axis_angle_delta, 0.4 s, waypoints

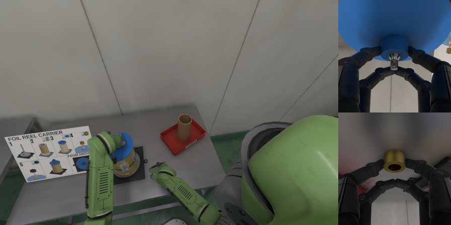R 437 -143 26, 52 -3 -85, 5 100 0, 27, tips 18 -21 145, 18 22 145, -18 6 139, -18 -4 139. L 576 14 273, 57 -11 -81, 19 98 0, 35, tips 19 25 146, 18 -26 146, -18 -5 140, -18 5 140. Base. Camera 103 -39 927, 58 -32 -75, -48 -88 0

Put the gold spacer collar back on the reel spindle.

right position: 0.0 0.0 0.1; gripper: 1.2; thumb: 0.0 3.1 -1.5; index: 0.0 -4.2 -2.3; middle: 0.0 -2.3 -1.3; ring: 0.0 2.2 -1.2
left position: -0.1 0.1 -1.1; gripper: 3.6; thumb: 0.0 0.1 0.0; index: 0.0 -0.1 0.0; middle: 0.0 -0.1 0.0; ring: 0.0 0.1 0.0
base: 0.0 0.0 0.0
